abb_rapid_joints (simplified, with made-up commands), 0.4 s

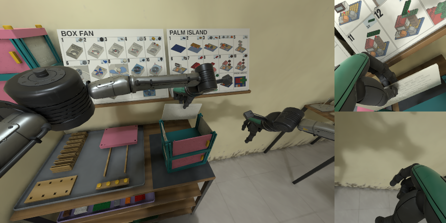R joints 90 94 -104 115 -128 49 -118, 439 -436 992, 3 6 -100, 92 -39 0, 44, tips 15 6 125, 15 87 125, 6 43 75, -10 40 66, -21 39 60. L joints 99 -4 -94 76 53 -90 92, 524 -134 1128, 14 4 -99, -97 -19 -15, 0, tips 15 -41 124, 24 -54 125, 6 -55 124, -10 -43 56, -22 -42 51. Torso joints 357. Base. Head -6 36. Camera 101 -10 1428, 79 -9 -61, -11 -99 0
T_ROB_R: MoveAbsJ [89.7,93.8,-104.4,115.3,-128.0,49.2,-118.4], v10, fine, tool0;
T_ROB_R: g_MoveTo 43.8;
T_ROB_R: Set_thumb [15.4,6.3,124.6];
T_ROB_R: Set_index [14.9,86.9,125.2];
T_ROB_R: Set_middle [6.5,43.5,74.5];
T_ROB_R: Set_ring [-9.6,40.5,66.5];
T_ROB_R: Set_little [-20.8,39.1,60.0];
T_ROB_L: MoveAbsJ [99.0,-4.1,-93.7,76.3,52.7,-89.7,92.3], v10, fine, tool0;
T_ROB_L: g_MoveTo 0.0;
T_ROB_L: Set_thumb [14.7,-40.9,124.3];
T_ROB_L: Set_index [23.7,-54.1,124.7];
T_ROB_L: Set_middle [6.1,-55.4,123.9];
T_ROB_L: Set_ring [-9.9,-43.0,55.5];
T_ROB_L: Set_little [-21.7,-41.6,50.6];
Set_torso [356.8];
Set_base [0.0,0.0,0.0];
Set_head [-6.1,36.0];

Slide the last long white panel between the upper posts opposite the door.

T_ROB_R: g_MoveTo 44.2;
T_ROB_R: Set_thumb [15.3,6.4,124.6];
T_ROB_R: Set_index [14.8,87.5,125.3];
T_ROB_R: Set_middle [6.5,43.5,74.6];
T_ROB_R: Set_ring [-9.7,40.6,66.5];
T_ROB_R: Set_little [-20.7,39.1,60.0];
T_ROB_L: MoveAbsJ [99.2,-4.0,-93.5,76.2,52.8,-89.7,92.0], v10, fine, tool0;
T_ROB_L: Set_thumb [16.2,-51.8,120.4];
T_ROB_L: Set_index [22.4,-48.3,122.3];
T_ROB_L: Set_middle [5.9,-52.1,122.7];
T_ROB_L: Set_ring [-10.0,-43.2,55.1];
T_ROB_L: Set_little [-21.3,-41.6,50.7];
Set_base [0.1,0.1,0.0];
